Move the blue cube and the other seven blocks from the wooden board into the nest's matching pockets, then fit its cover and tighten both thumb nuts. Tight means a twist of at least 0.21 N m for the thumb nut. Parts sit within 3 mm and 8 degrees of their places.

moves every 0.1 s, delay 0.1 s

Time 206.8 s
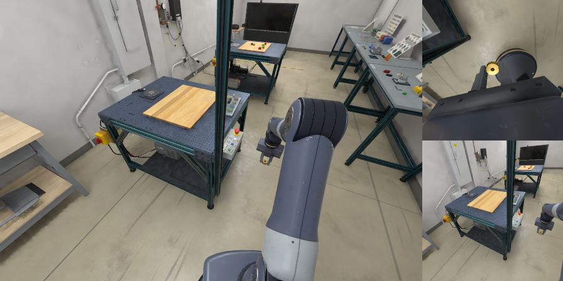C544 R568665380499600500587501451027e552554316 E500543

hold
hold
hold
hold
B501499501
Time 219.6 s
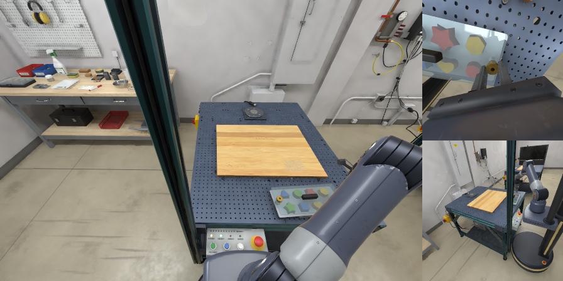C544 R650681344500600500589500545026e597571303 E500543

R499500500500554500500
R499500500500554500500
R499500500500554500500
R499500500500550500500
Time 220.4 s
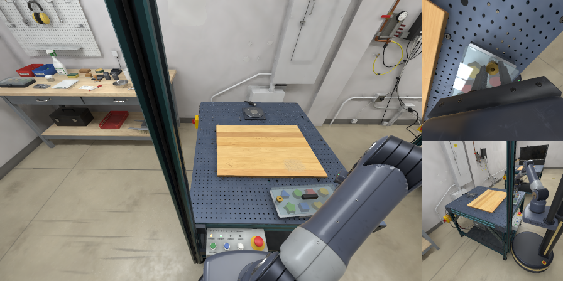C544 R650681344500600500574500433026e597571303 E500543

R499500500500494500515
R499500500500486500509
R500499499500470500500
R500499499500454500500
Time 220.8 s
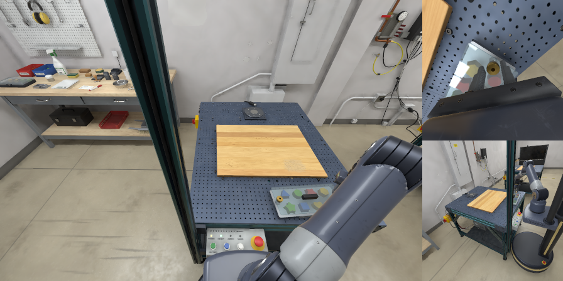C544 R650681344500600500584500446035e597571303 E500543

R500499499500447500500
R499499500501445500500
R499499499501444500500
R499499499500444500500
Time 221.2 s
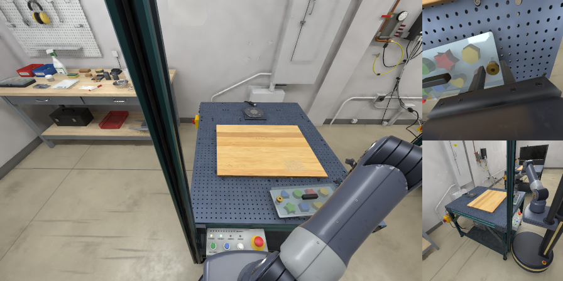C544 R650681344500600500597500522035e597571303 E500543

R499500499500446500500
R499500500500446500500
R500499499500445500500
R500499499500446500500
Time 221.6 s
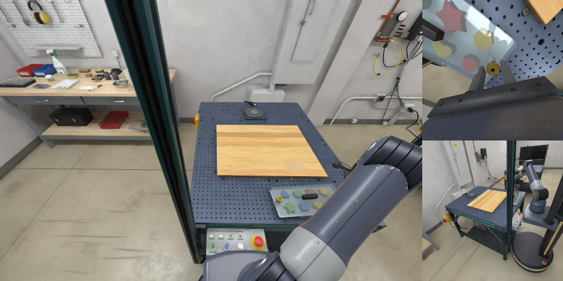C544 R650681344500600500549500587035e597571303 E500543

R499499499500446500500
R499499500500445500500
R499499500500445500500
R499500499500445500500
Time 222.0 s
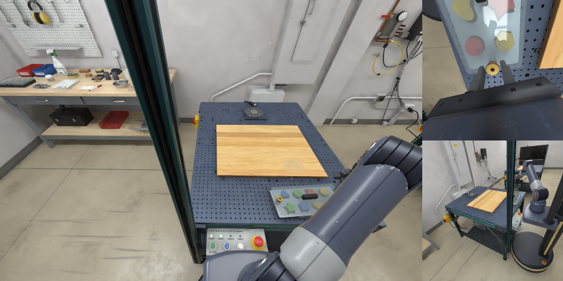C544 R650681344500600500469500595035e597571303 E500543

R499500499500446500500
R500499500500445500500
R500499500500445500500
R499499499500444500500
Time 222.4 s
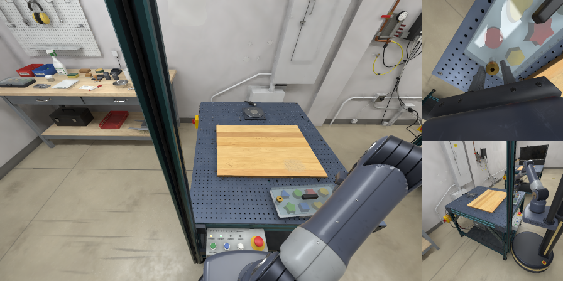C544 R650681344500600500409500541035e597571303 E500543

R499499499500445500500
R500499499500446500500
R500500500500445500500
R499500500500446500500
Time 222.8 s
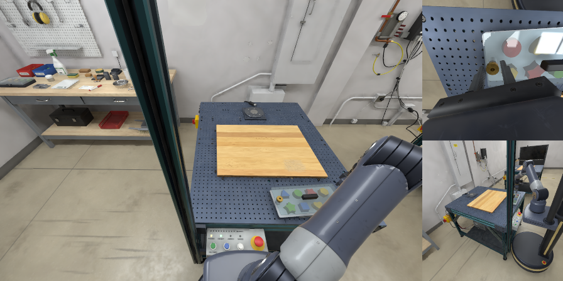C544 R650681343500600500408500460035e597571303 E500543

R499499500500445500500
R499499499500446500500
R500499499500446500500
R500499499501445500500
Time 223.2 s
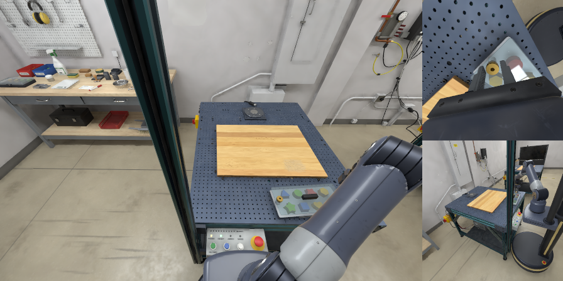C544 R650681344500600499468499405035e597571303 E500543

R499499500501445500500
R499499500500449500483
hold
R500499499500503500500
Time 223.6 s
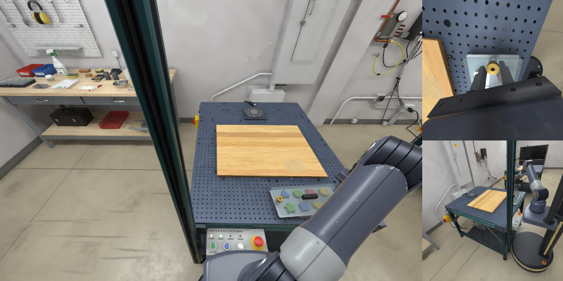C544 R650681344500600499541499409027e597571303 E500543

R499499500500529500500
R499500500500546499500
R499500500500553499500
R499500500500555500500
